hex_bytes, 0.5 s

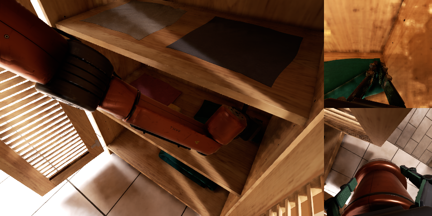R -57 530 -134, 0 100 0, 17 0 -99, 138. L 326 513 407, 65 59 47, 59 0 -81, 7. Camera 550, -1 73 69, 100 2 0

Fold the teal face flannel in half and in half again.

8008008008008008000008007FF800800800800CB2
